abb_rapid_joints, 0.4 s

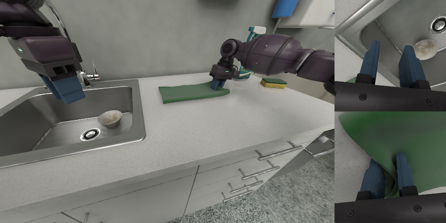R joints 111 84 -63 79 101 -90 25, 810 -402 926, 1 14 -99, 3 99 14, 20. L joints 151 75 -86 119 115 -91 31, 622 131 1048, 0 0 -100, 70 71 0, 30. Torso joints 63. Camera 352 -22 1159, 79 -21 -58, -25 -97 0
T_ROB_R: MoveAbsJ [111.3,83.5,-63.4,78.9,100.8,-90.2,24.8], vmax, fine, tool0;
T_ROB_R: g_MoveTo 19.6;
T_ROB_L: MoveAbsJ [150.9,74.6,-85.9,118.6,115.3,-91.0,31.2], vmax, fine, tool0;
T_ROB_L: g_MoveTo 30.2;
Set_torso [63.1];

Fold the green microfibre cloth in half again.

T_ROB_R: MoveAbsJ [111.6,82.7,-63.4,79.1,100.7,-90.7,25.8], vmax, fine, tool0;
T_ROB_R: g_MoveTo 5.3;
T_ROB_L: MoveAbsJ [150.9,74.6,-85.9,118.5,115.3,-91.0,31.2], vmax, fine, tool0;
